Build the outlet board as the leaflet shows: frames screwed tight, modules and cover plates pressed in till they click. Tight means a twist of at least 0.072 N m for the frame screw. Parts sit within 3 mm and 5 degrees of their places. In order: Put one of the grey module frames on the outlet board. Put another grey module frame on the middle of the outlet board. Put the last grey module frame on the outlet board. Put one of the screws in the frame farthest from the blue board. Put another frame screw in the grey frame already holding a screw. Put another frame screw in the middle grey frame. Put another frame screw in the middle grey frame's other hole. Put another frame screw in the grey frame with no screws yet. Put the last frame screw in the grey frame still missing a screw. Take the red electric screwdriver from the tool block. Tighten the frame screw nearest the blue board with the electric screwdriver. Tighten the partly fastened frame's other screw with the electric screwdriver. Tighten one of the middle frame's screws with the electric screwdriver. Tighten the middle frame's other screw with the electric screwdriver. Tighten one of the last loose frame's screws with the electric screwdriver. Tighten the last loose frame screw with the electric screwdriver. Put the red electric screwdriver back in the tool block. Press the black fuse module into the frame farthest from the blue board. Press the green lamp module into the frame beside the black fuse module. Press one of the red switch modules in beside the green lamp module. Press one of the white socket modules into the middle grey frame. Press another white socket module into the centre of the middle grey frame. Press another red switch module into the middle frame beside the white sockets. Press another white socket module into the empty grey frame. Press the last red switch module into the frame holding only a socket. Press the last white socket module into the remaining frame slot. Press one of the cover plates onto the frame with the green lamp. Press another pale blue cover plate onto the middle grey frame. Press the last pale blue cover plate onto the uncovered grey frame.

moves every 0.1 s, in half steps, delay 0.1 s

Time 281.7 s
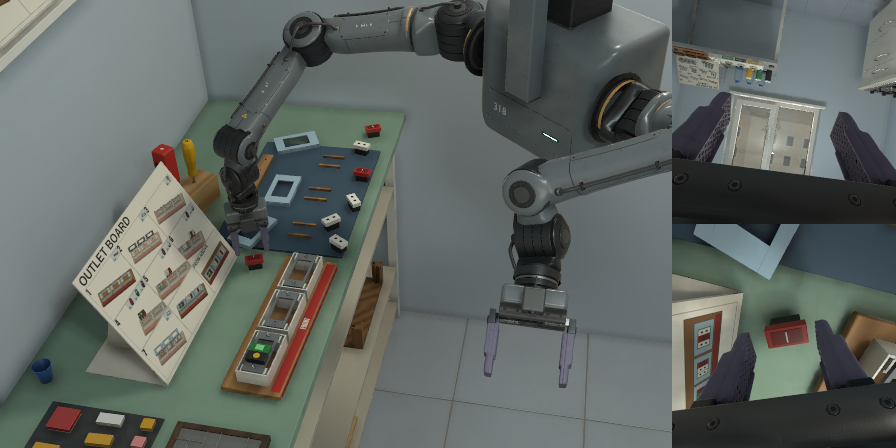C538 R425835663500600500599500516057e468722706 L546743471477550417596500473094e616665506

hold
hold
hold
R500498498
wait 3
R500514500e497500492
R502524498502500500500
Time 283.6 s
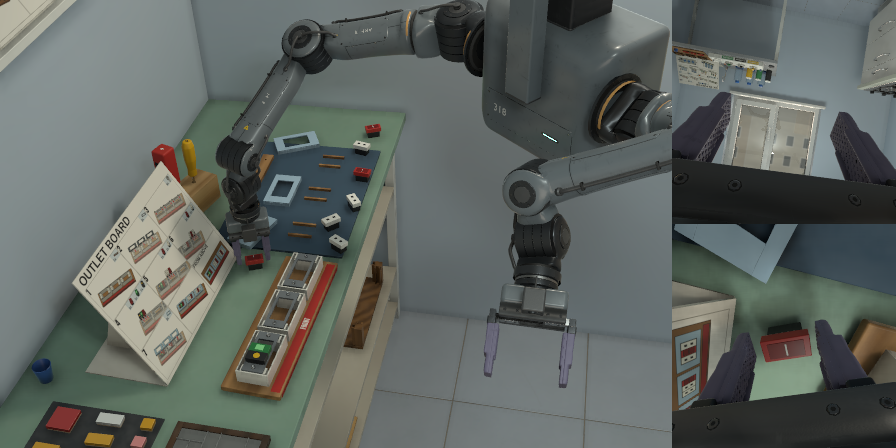C538 R425841662500600501599500516057e467725702 L546743471477550417596500473094e616665506

R500500500500500500460
hold
R500500500500500500460
R500500500500500500460
R500498500500500500490
R500492500500500500490
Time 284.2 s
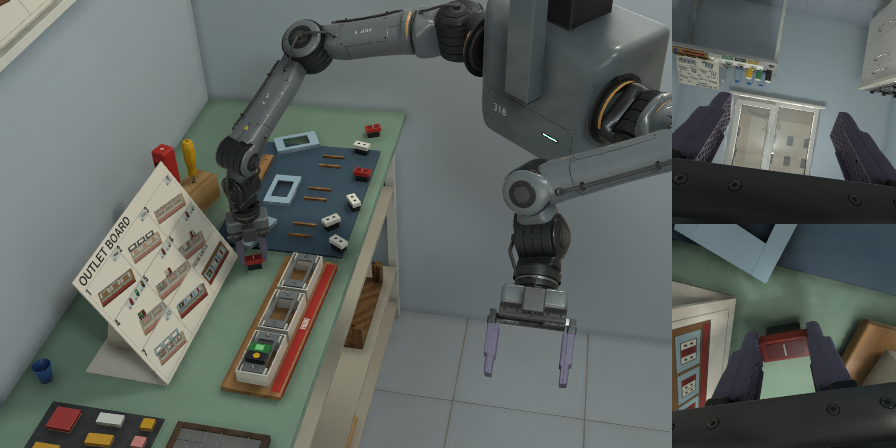C538 R425841662500600501599500516042e467725702 L546743471477550417596500473094e616665506

R498484500500500500490
R498472500
R500462500
R500464500
R500474498
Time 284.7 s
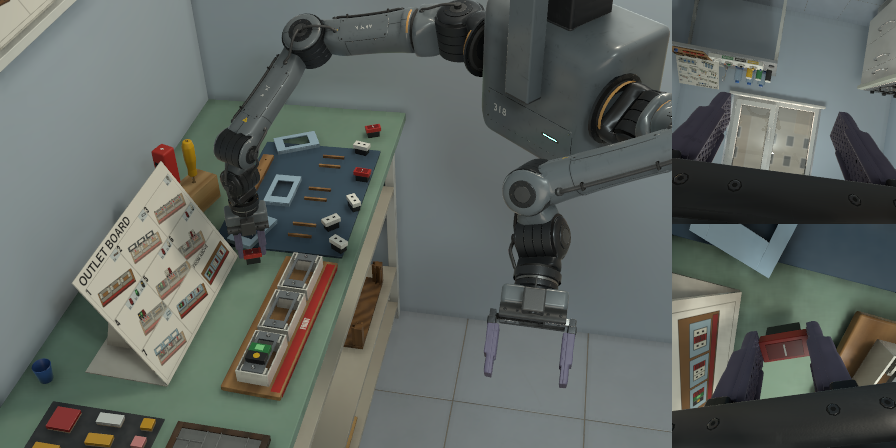C538 R425835662500600501599500516042e467722705 L546743471477550417596500473094e616665506

R500486498
hold
hold
hold
R501480494
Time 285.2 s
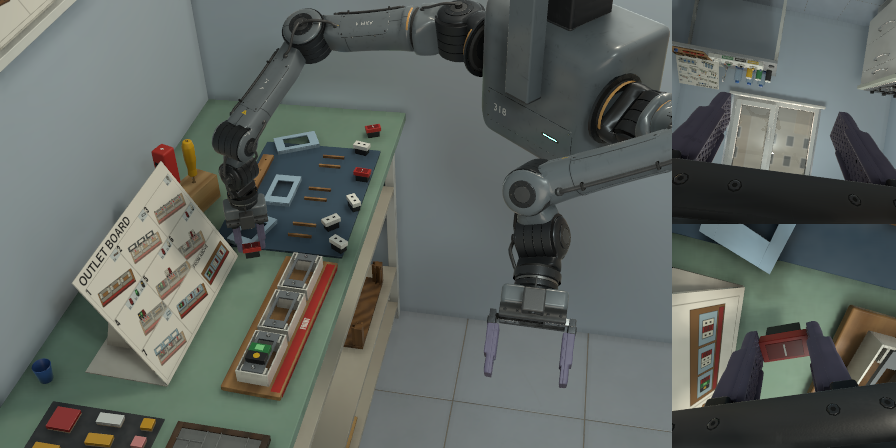C538 R425831662500600501599500516042e467720706 L546743471477550417596500473094e616665506

R502460484
R504454458500506500500
R511462433500512500500
R513478413500516500500e485490446
R515494409500518498500
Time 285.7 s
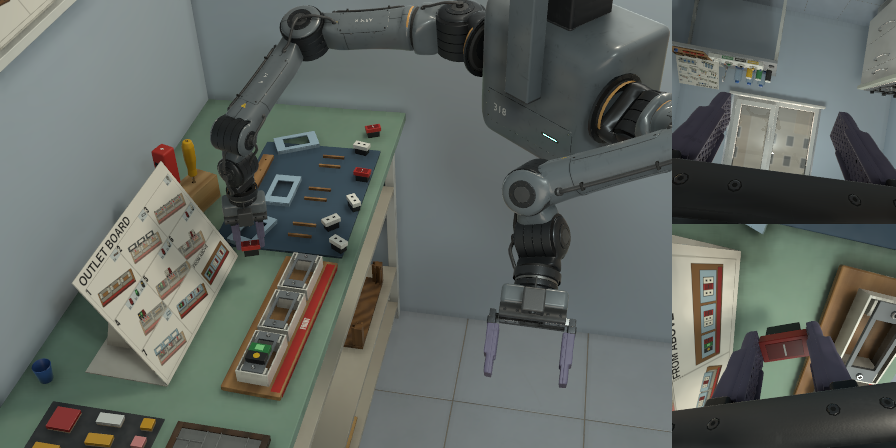C538 R427822651500600500599500510042e466717703 L546743471477550416596500473094e616665506

R513500405500516500500
R515502405500516500500
R518502403500516500500
R518500401500516500500
R516498401500518500500
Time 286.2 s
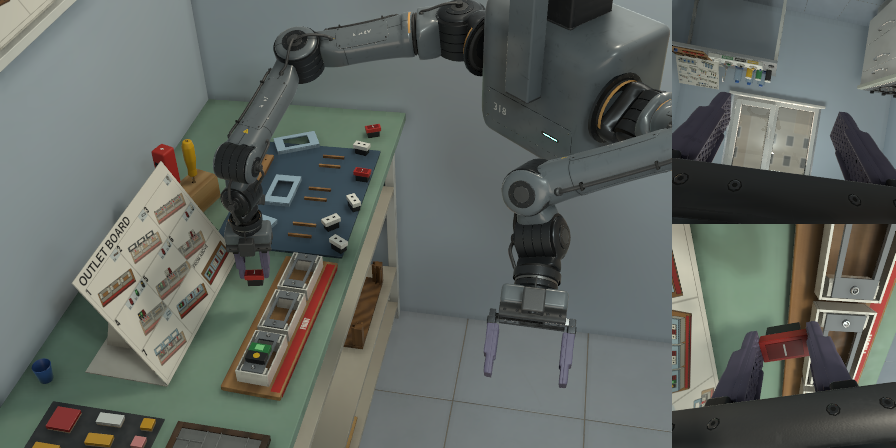C538 R431822624500600501600500494042e463720683 L546743471477550416596500473094e616665506

R516498403498518500500
R513500405500516502500
R511500407500516502500e517506407
R513500411500516500500
R512502419500514500500
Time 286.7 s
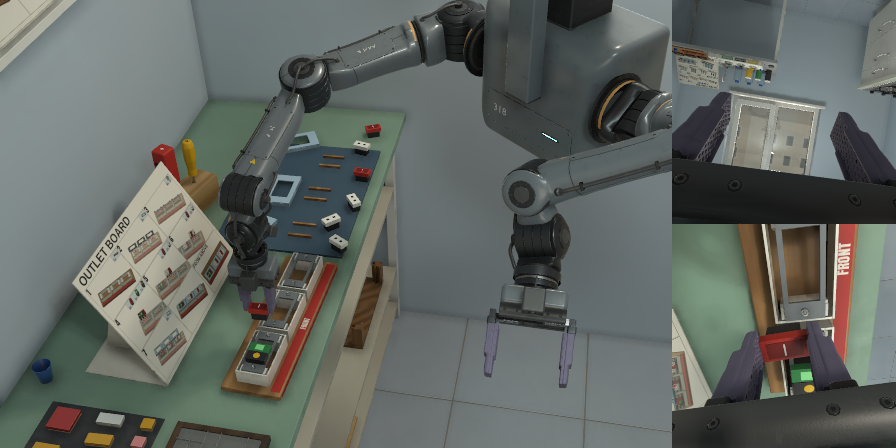C538 R435822599500600500598500479042e466723658 L546743471477550416596500473094e616665506

R510512441500510502500
R505518466
R501514488498502500500
hold
R498498502500500500500
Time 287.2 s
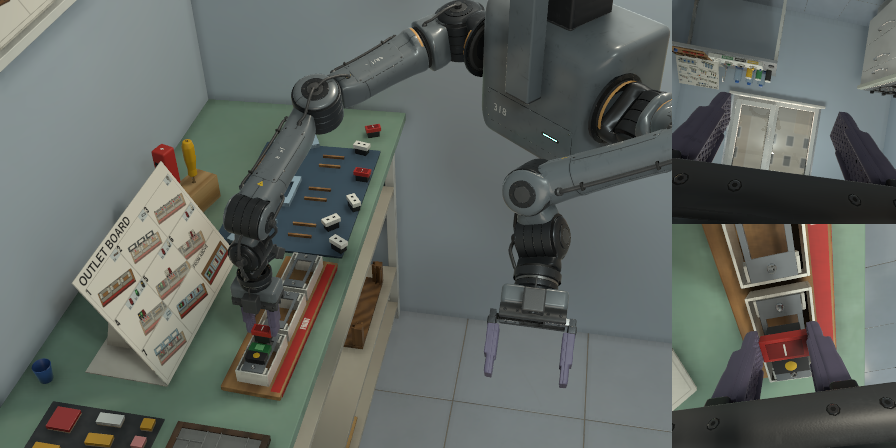C538 R437825586500600500596500471042e472726643 L546743471477550416596500473094e616665506

hold
R500500500
R500504500502500500500
R500508500
R500512500502500500500
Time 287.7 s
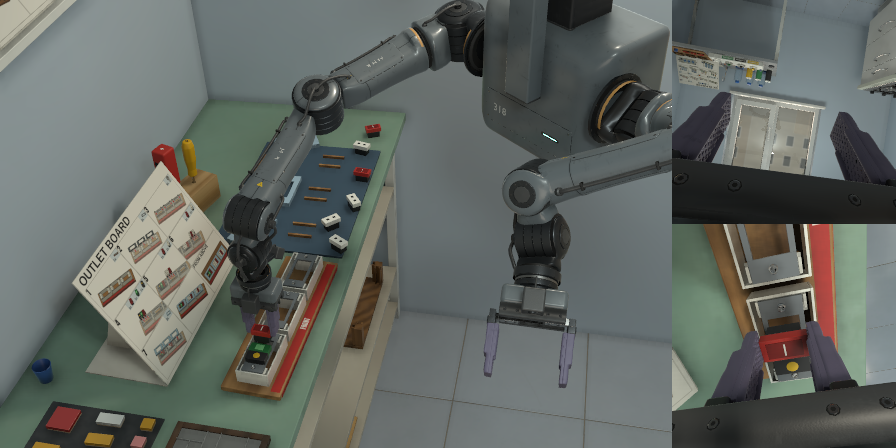C538 R437825586500600501596500471042e473727643 L546743471477550417596500473094e616665506

R498514502
R500516500
R500514500
R500512500
R500512500
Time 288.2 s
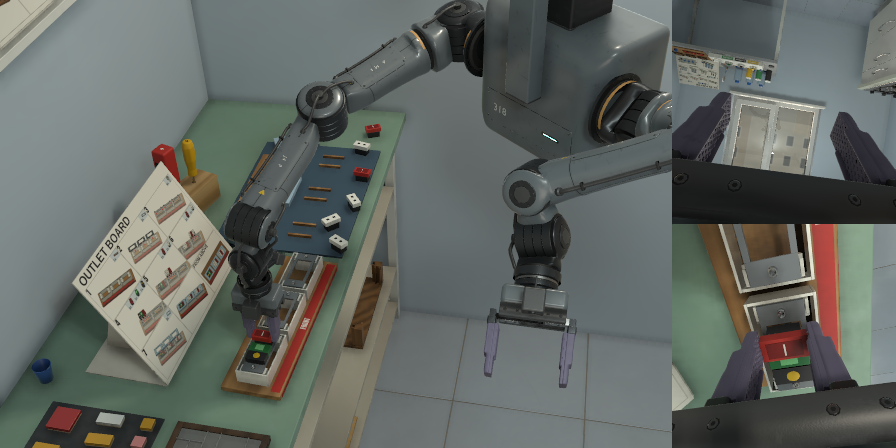C538 R437829586500600501596500471042e474729640 L546743471477550417596500473094e616665506

R500512498
R500514498
R500516498
R500516498
R502516498
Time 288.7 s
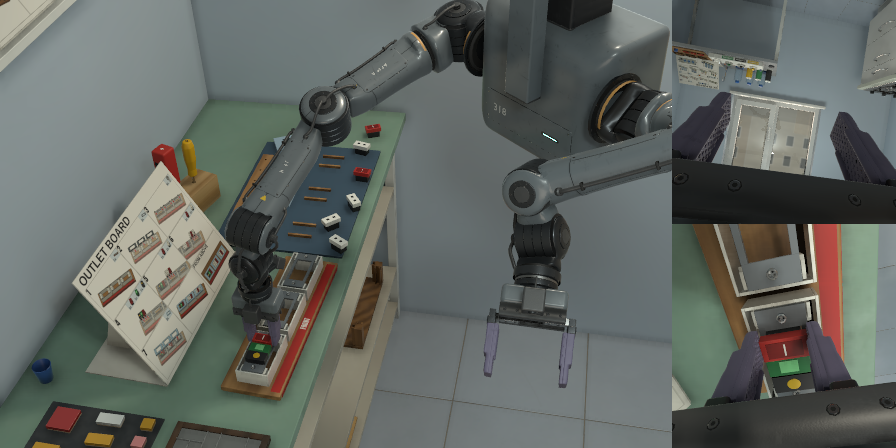C538 R437831586500600502596500471042e476731639 L546743471477550417596500473094e616665506

R502518498
R502516498
R502510498
R500506498500500500500
R500500498
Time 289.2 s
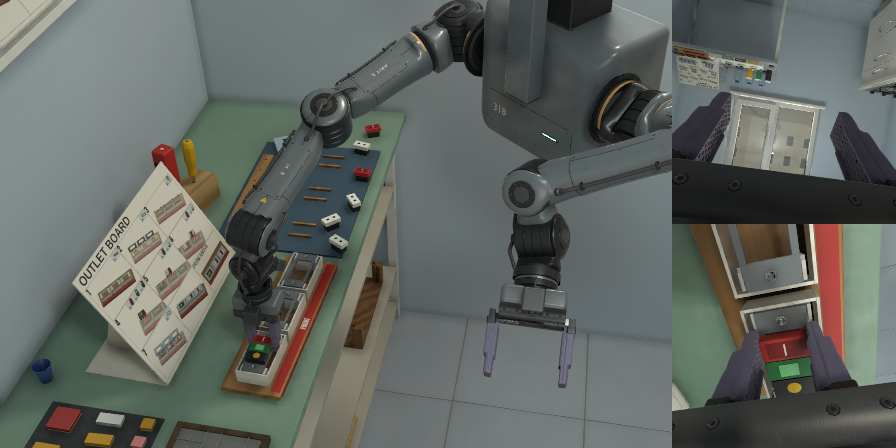C538 R437833586501600501596500471042e477732638 L546743471477550417596500473094e616665506

hold
R500498496
hold
hold
R500498496500500500515
R500498496500500500510
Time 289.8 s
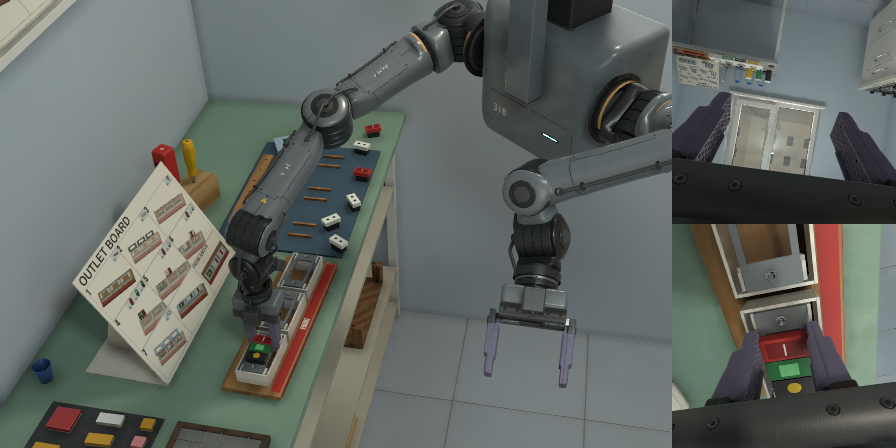C538 R437833586501600502596500471042e477732638 L546743471477550417596500473094e616665506

hold
hold
hold
hold
hold
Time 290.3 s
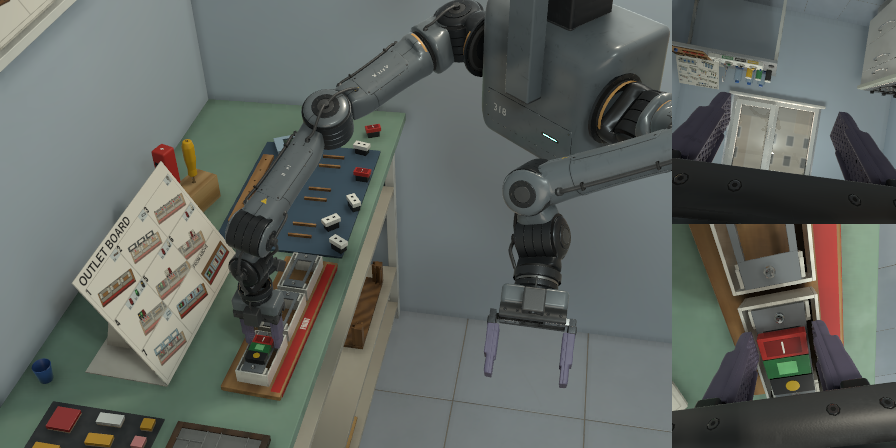C538 R437833585501600502596500471052e477732637 L546743471477550417596500473094e616665506

hold
hold
hold
R500502502
hold
R500500502
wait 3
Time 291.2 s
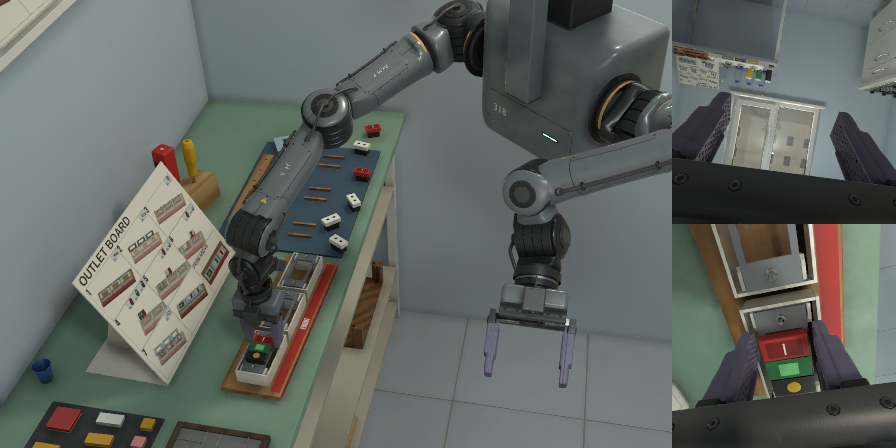C538 R437833586501600502596500471052e477732638 L546743471477550417596500473094e616665506

R505484511500502500505
R511470527500504500500
R521476554500508500500
R535492578500514500500e457486612
R544498589498516500500e466490621
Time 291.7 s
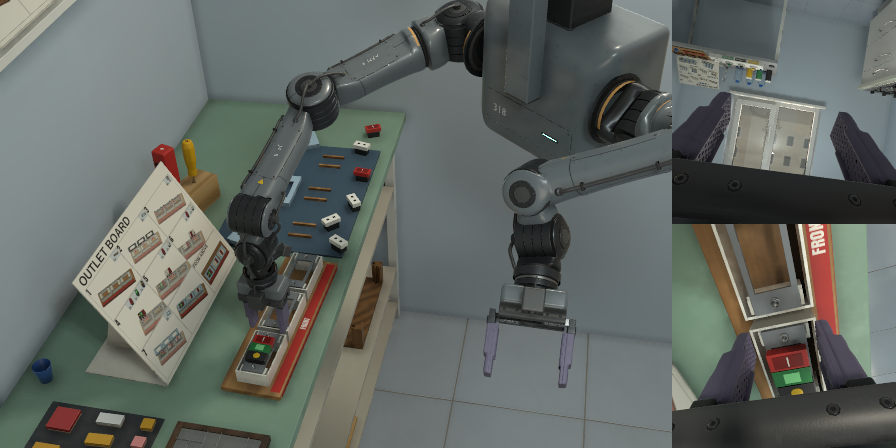C538 R440828594500600502594500466057e470729650 L546743471477550417596500473094e616665506

R545498591498516500500e478496618
R543500593500516498500e489498609
R541500590500516498500e496498598
R541500590500516498500e503498595
R541502590500516500500e509496593
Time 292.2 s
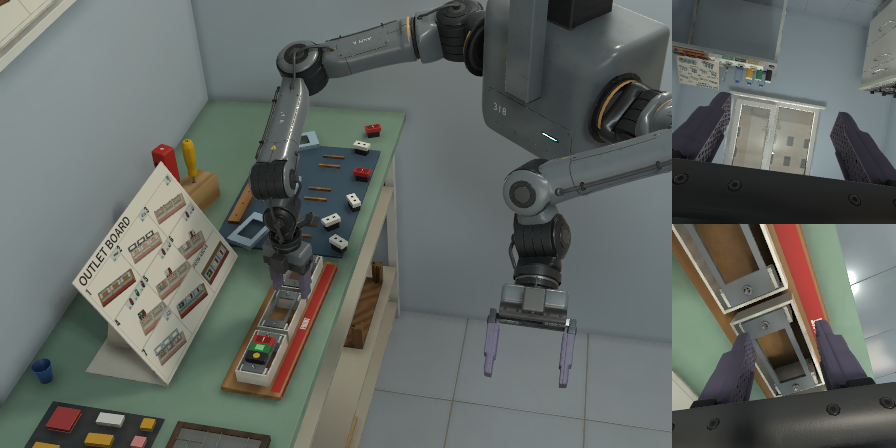C538 R452828620500600501587500451057e464727682 L546743471477550417596500473094e616665506

R541502592500516500500
R541502592500516498500
R541502590500516498500
R541502590500516500500
R543502593500516500500
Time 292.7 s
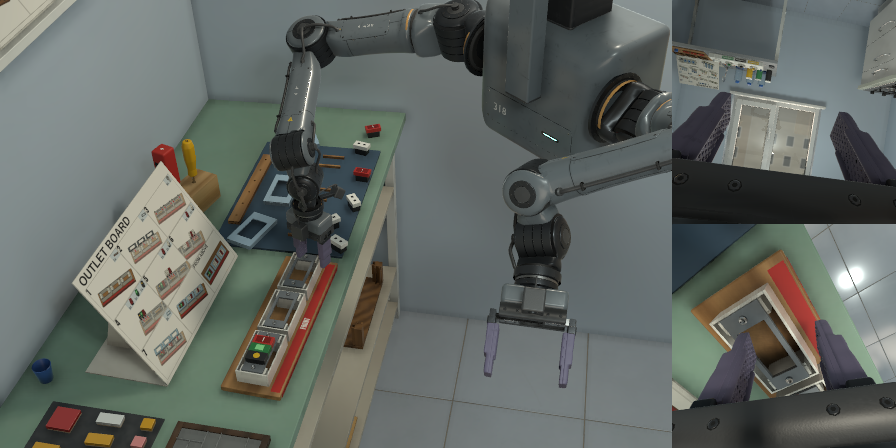C538 R463828646500600500579500438057e469726708 L546743471477550417596500473094e616665506

R543502593500516500500
R540506584500516500500
R535514574500514498500
R523524549500508498500
R512528525500504500500
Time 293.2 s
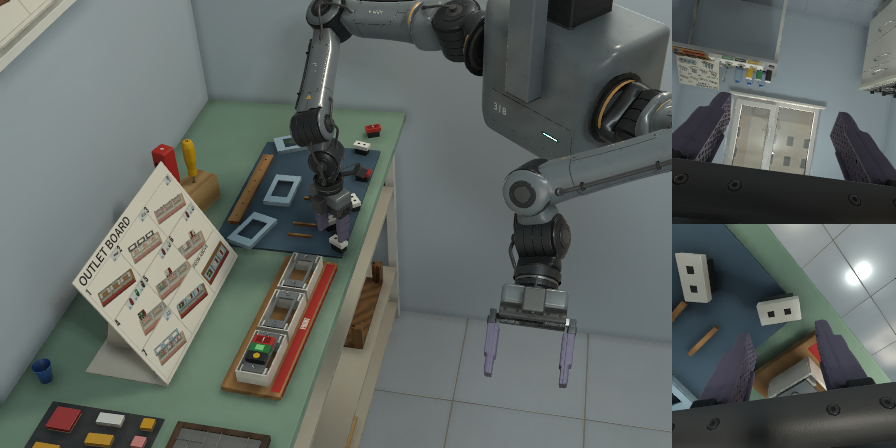C538 R474830669500600500569500427057e480722730 L546743471477550417596500473094e616665506

R503518508
hold
hold
hold
R506510499498498500500
R508520499
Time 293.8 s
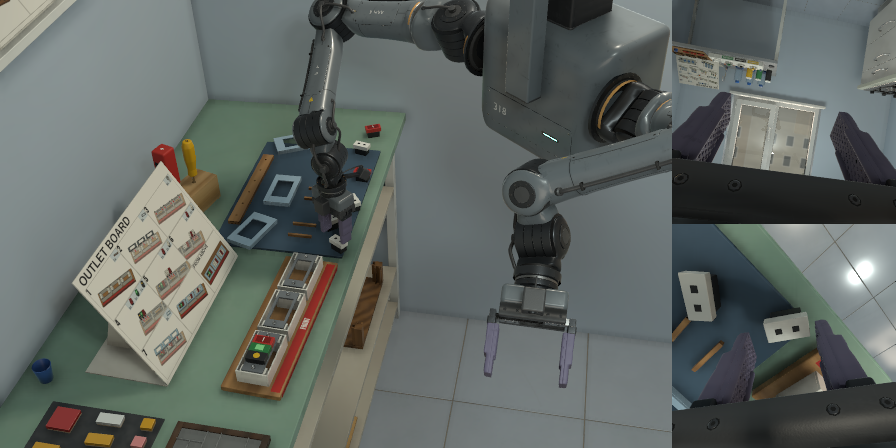C538 R475833671500600500568500427057e482723732 L546743471477550417596500473094e616665506

R506522499
R500518498
R500512500
R500508500e495498493
R500504500
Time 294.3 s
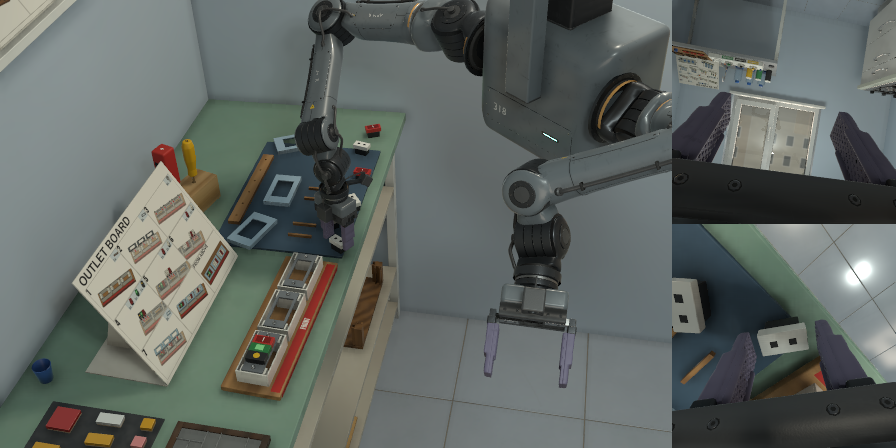C538 R476838670500600499569499427057e481725731 L546743471477550417596500473094e616665506

hold
hold
R500500500500500500460
R500500500500500500460
R500500500500500500460
hold
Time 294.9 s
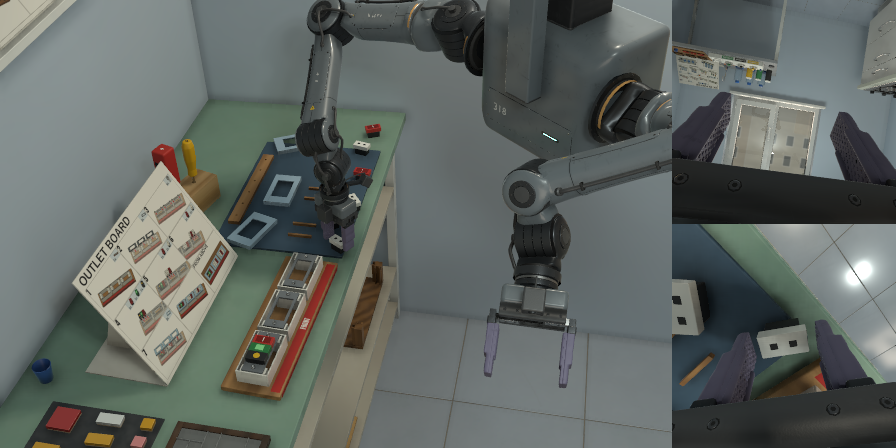C538 R476839670500600500569500427057e481724730 L546743471477550417596500473094e616665506

R500500500500500500460
R500500500500500500490
R500496500500500500490
R500490500500500500490
R500480500
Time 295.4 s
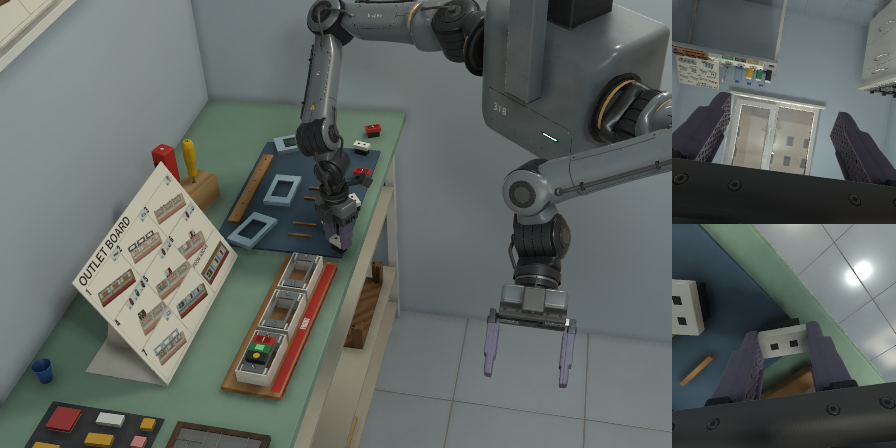C538 R476839670500600500569499427042e481724730 L546743471477550417596500473094e616665506

R500466500
R500464500
R500470502
R502480500
hold
